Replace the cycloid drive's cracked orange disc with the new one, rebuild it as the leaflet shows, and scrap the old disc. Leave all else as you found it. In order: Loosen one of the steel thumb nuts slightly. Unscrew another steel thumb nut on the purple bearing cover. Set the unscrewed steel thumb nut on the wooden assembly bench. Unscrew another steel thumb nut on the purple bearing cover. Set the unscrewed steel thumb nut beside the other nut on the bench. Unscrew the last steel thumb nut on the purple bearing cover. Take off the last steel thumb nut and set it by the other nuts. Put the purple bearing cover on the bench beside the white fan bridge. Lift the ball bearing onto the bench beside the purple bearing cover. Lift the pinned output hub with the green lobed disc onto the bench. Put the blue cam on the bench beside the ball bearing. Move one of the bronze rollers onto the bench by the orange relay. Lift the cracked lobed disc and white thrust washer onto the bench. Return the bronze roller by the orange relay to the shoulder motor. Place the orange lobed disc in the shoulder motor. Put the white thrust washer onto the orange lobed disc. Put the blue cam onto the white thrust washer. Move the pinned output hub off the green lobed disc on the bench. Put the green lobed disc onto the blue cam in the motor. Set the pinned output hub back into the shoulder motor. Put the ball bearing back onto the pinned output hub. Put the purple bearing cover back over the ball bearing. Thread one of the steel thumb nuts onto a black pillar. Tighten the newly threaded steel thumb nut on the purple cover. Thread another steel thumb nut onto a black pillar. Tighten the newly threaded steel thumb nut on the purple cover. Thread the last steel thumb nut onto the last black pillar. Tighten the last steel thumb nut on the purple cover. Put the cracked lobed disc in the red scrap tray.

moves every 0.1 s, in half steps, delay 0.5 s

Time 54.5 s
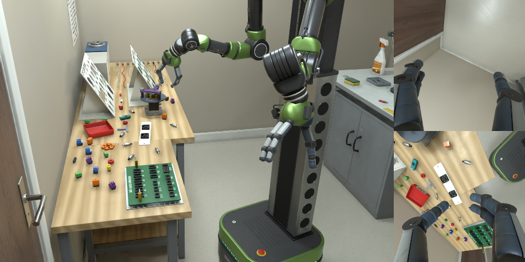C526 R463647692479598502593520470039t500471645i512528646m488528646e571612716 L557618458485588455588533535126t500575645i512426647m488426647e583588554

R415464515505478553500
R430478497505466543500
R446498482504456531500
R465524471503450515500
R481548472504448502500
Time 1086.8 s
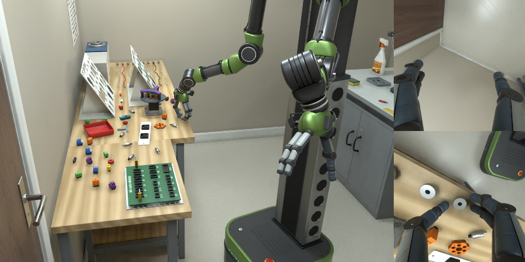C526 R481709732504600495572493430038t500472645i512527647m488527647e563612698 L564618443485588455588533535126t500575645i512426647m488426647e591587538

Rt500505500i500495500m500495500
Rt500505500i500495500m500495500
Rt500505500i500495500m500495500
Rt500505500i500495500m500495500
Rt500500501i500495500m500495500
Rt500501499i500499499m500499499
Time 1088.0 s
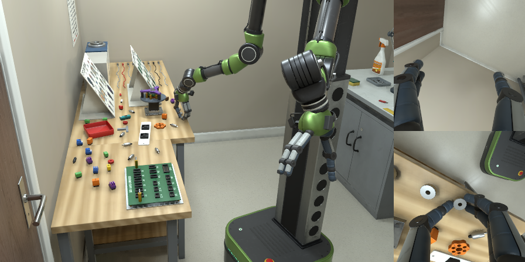C526 R481709732504600495571493430020t500480646i512517647m488517647e563612698 L564618443485588455588533535126t500575645i512426647m488426647e590587538

R501498502
R501494502
R501490502
R501486502
R501484502
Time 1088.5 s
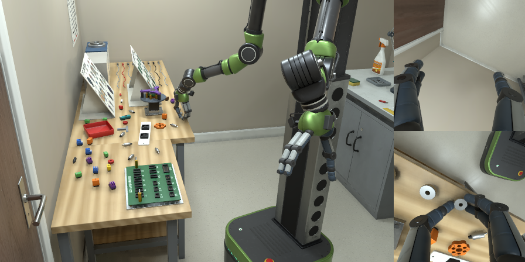C526 R481709732505600495571493430018t500483645i512517646m488517646e563612698 L564618443485588455588533535126t500575645i512426647m488426647e590587538

R499484503
R501484502
R502486503
R501490502
R501494502
hold
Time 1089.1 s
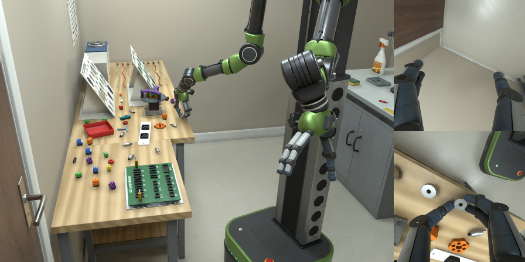C526 R481707732505600495571493430018t500483645i512517646m488517646e564612697 L564618443485588455588533535126t500575645i512426647m488426647e591587538

hold
hold
hold
hold
hold
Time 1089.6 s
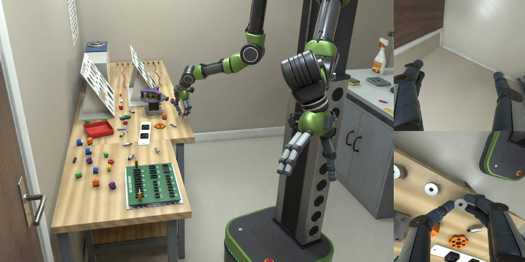C526 R481705732505600495571493430018t500483645i512517646m488517646e565612697 L564618443485588455588533535126t500575645i512426647m488426647e591587538

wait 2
R501496502
R501490502
R499480503
R499472503500498500500
R499462503
R499454503500496500500
R499444503
R499436503500496500500
R497428502
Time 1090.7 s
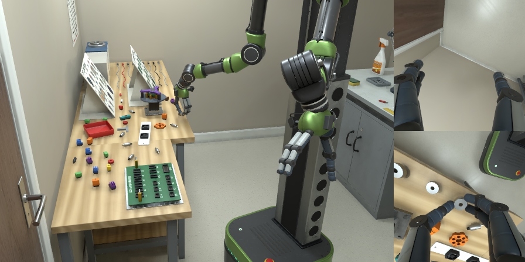C526 R481703732505600495571493430018t500483645i512517646m488517646e566612697 L564618443485588455588533535126t500575645i512426647m488426647e591587538

R497424502500496500500
R498422504499496498500
R498422504499496498500
R493426507499496498500
R486436507500496500500
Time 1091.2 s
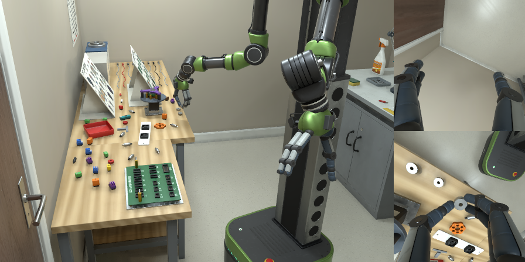C526 R481690733504600495573494432018t500483645i512517646m488517646e569612696 L564618443485588455588533535126t500575645i512426647m488426647e591587538

R471450515
R458464520500498500500
R443480527
R434490531
R432496532
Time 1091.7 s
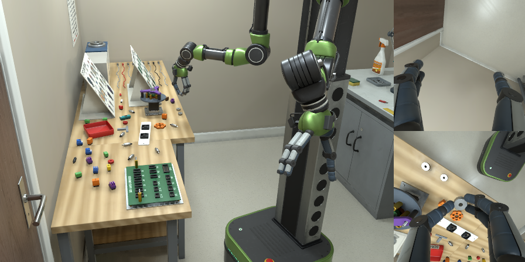C526 R480673733505600495575493435018t500483645i512517646m488517646e571612695 L564618443485588455588533535126t500575645i512426647m488426647e590587538

R434496531
R439498528
R442498525
R447498522
R453498520
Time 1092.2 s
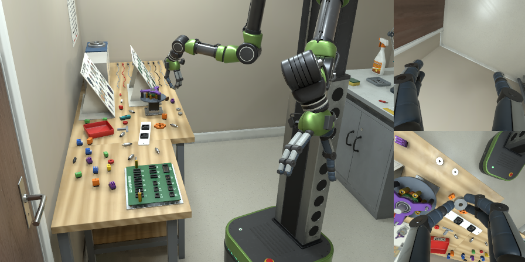C526 R468667738505600495576493435018t500483645i512517646m488517646e561611699 L564618443485588455588533535126t500575645i512426647m488426647e590587538

R461502517
R469506514
R481512511
R490516507
R498520504
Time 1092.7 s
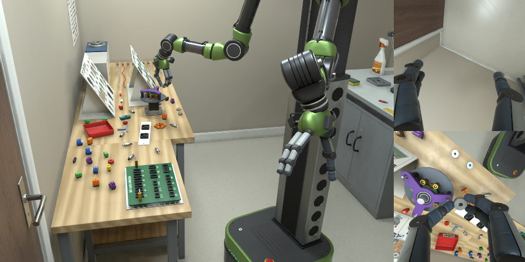C526 R455667744505600495576493435018t500483645i512517646m488517646e547609704 L564618443485588455588533535126t500575645i512426647m488426647e591587538

R501518502
R503514501
R503510501
hold
hold
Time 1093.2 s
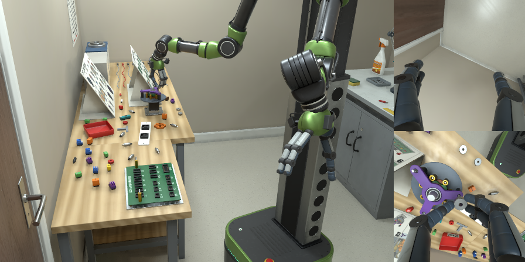C526 R449670746505600495576493435018t500483645i512517646m488517646e540607707 L564618443485588455588533535126t500575645i512426647m488426647e591587538

hold
hold
hold
hold
hold
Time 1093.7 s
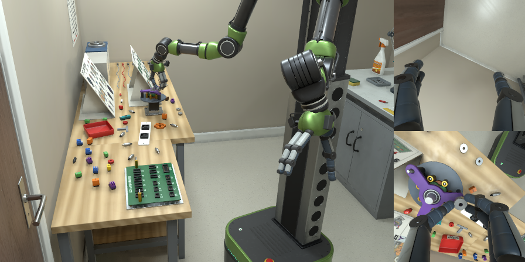C526 R449673746505600495576493435018t500483645i512517646m488517646e540607707 L564618443485588455588533535126t500575645i512426647m488426647e591587538

hold
hold
Rt500506499i500493498
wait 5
Rt500508497i500495498
hold
hold
hold
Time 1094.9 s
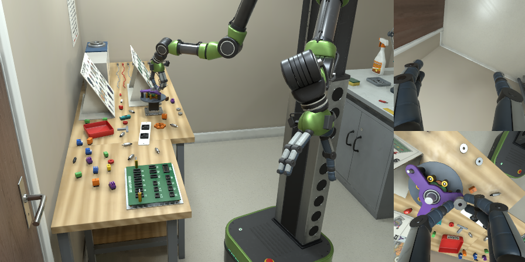C526 R449673746505600495576493435018t500482646i512516646m488516646e540607707 L564618443485588455588533535126t500575645i512426647m488426647e591587538

hold
R501502502
R503504501
R503506501
hold
R501504502
R501504502
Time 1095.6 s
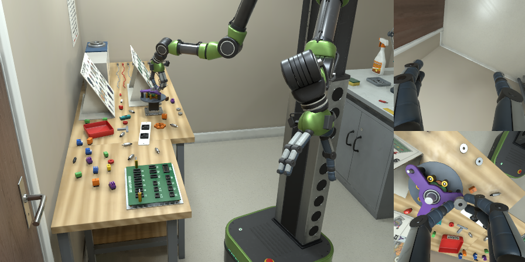C526 R449673746505600495576493435017t500482645i512517646m488516646e540607707 L564618443485588455588533535126t500575645i512426647m488426647e591587538

R501504502
R503504501
R501504502
hold
hold
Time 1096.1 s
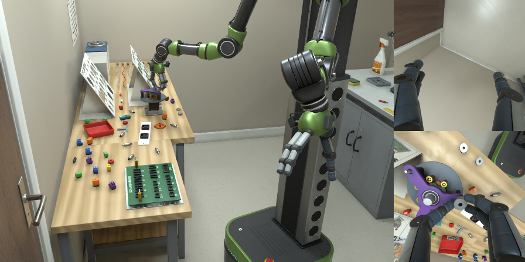C526 R449674746505600495576493435017t500482645i512517646m488516646e540607707 L564618443485588455588533535126t500575645i512426647m488426647e591587538

R501498502
hold
hold
hold
hold
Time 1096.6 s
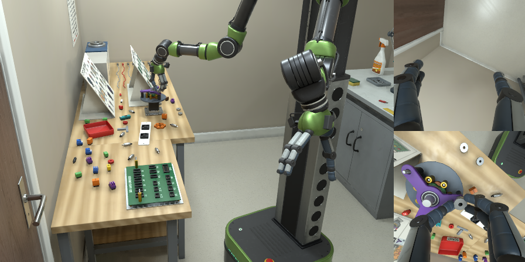C526 R449675746505600495576493435017t500482645i512517646m488517646e540607707 L564618443485588455588533535126t500575645i512426647m488426647e591587538

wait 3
R501500502500506500500
R501500502500514500500
R501500502500528500500
R502500503500538500500
R502502503500548500500
R504502502500552500500
R504502502500554500500
R504502502500554500500
R504500502500554500500
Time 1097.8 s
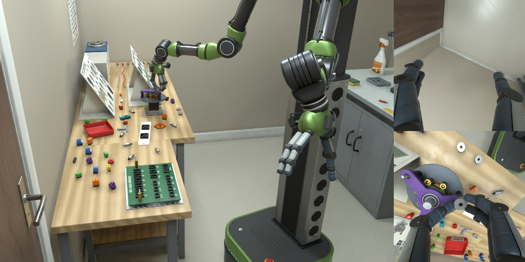C526 R449675746504600495568493427017t500482645i512517646m488517646e539607707 L564618443485588455588533535126t500575645i512426647m488426647e591587538

R502500503500556500500
R502500503500556500500
R504500502499554498500
R504500502499554498500
R503500501499554498500
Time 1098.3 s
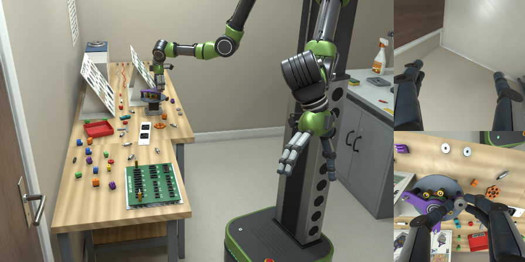C526 R449675747502600493534493406017t500483645i512517646m488517646e536606707 L564618443485588455588533535126t500575645i512426647m488426647e591587538

R503500501500556500500
R503502501500554500500
R504502502500554500500
R504500502500554500500
R504500502499556498500
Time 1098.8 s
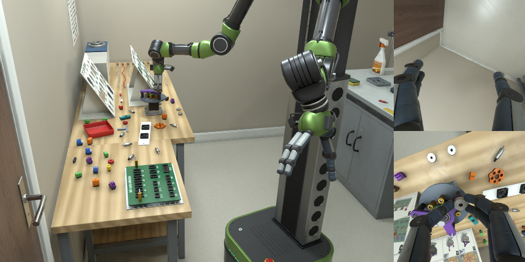C526 R450675747499600493492493401017t500483645i512517646m488517646e531603708 L564618443485588455588533535126t500575645i512426647m488426647e591587538

R503500501499556498500
R503500501499554498500
R503500501500554500500
R503500501500554500500
R503500501500554500500
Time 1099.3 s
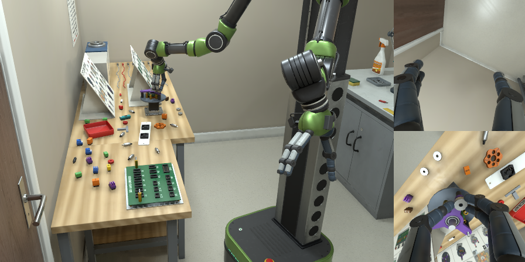C526 R450675746495600494452493413017t500483645i512517646m488517646e525601709 L564618443485588455588533535126t500575645i512426647m488426647e591587538

R503500501499554498500
R503500501499554498500
R503500501500554500500
R503500501500556500500
R503500501498556501500
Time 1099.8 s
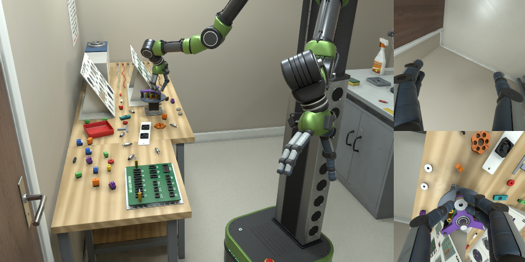C526 R450675746494600497420493441017t500483645i512517646m488517646e520597712 L564618443485588455588533535126t500575645i512426647m488426647e591587538

R503500501498554501500
R503500501498554501500
R503500501500554500500t500506498m500492497
R503500501500556500500
R503500501500554500500
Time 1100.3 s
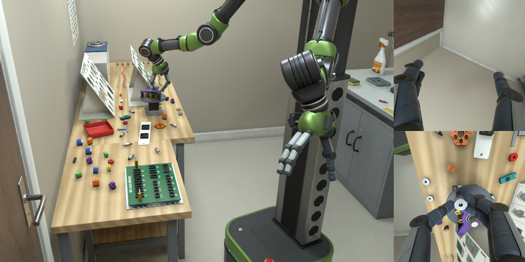C526 R450675746493600500402493480017t500483645i512517646m488517646e515593715 L564618443485588455588533535126t500575645i512426647m488426647e591587538

R503500501498554501500
R503500501498554501500
R503500501498556501500
R503500501500556500500
R503500501500556500500
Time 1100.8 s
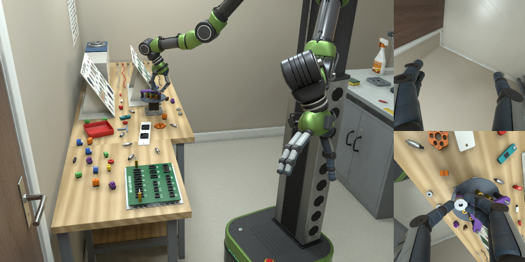C526 R450675746493600503403493522017t500483645i512517646m488517646e513591718 L564618443485588455588533535126t500575645i512426647m488426647e591587538

R503500501498554501500
R503500501498554501500
R503500501498554501500
R502500499500556500500
R502500499500556500500
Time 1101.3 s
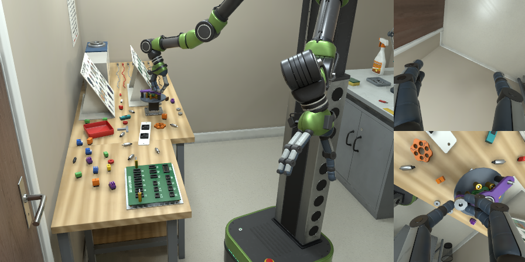C526 R450675745495600505418493557017t500483645i512517646m488517646e514591720 L564618443485588455588533535126t500575645i512426647m488426647e591587538

R502500499501556502500
R502500499499554503500
R502500499499554503500
R502500499500554500500
R503500501500556500500
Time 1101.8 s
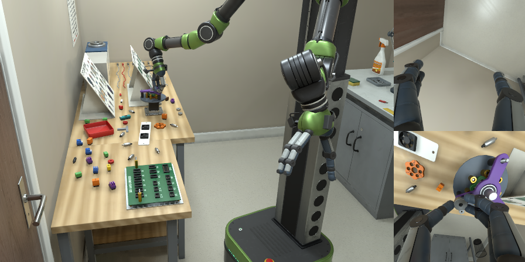C526 R450675745498600506453493588017t500483645i512517646m488517646e517593721 L564618443485588455588533535126t500575645i512426647m488426647e591587538

R503500501501556502500
R503498501501556502500
R503498501501554502500
R501500502501554502500
R501500502499554503500
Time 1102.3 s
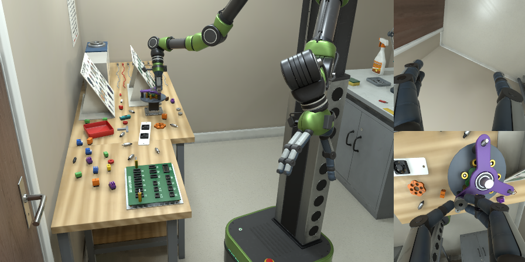C526 R450675745501600507493493600017t500483645i512517646m488517646e522596720 L564618443485588455588533535126t500575645i512426647m488426647e591587538

R501500502501556502500
R503498501501556502500
R502500499501556502500
R502500499501554502500
R500500500501554502500
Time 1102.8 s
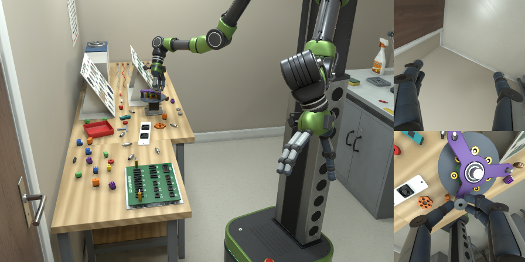C526 R449675745504600506535493593017t500483645i512517646m488517646e527600718 L564618443485588454588533535126t500575645i512426647m488426647e591587538

R501500502501554502500
R501500502501554502500
R501500502501556502500
R501500502500556500500
R501500502501556502500
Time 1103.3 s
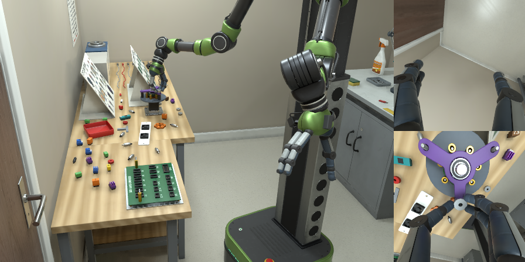C526 R449675745506600504571493570017t500482645i512517646m488516646e533603715 L564618443485588454588533535126t500575645i512426647m488426647e591587538

R502500503503554501500
R502500503503554501500
R501500502503552501500
R501500502501548502500
R500498500500538500500
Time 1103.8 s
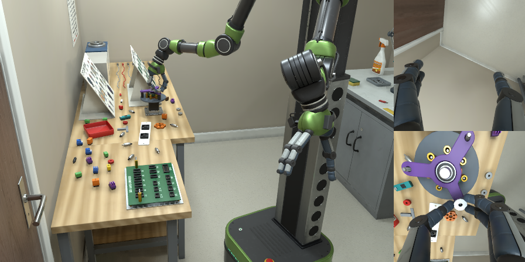C526 R449675746507600501594493534017t500482645i512516646m488516646e537605712 L564618443485588455588533535126t500575645i512426647m488426647e591587538

R500498500500526500500
R500500500500514500500
hold
hold
hold
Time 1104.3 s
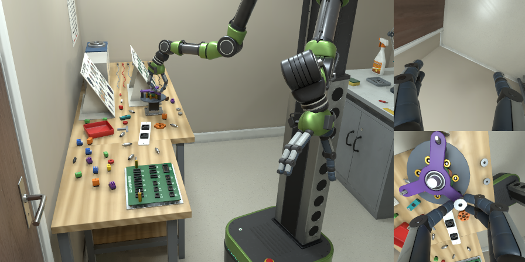C526 R449675746507600499600493495017t500482645i512516646m488516646e540606709 L564618443485588455588533535126t500575645i512426647m488426647e591587538

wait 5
Rt500504499i500497500m500496499
Rt500501500i500499500m500499500
Rt500499500i500501500m500501500
Rt500497500i500502500m500503500
Rt500496500i500504500m500504500
Rt500494500i500505500m500506500
R501498502t500495500i500506500m500505500
Ri500504500m500504500
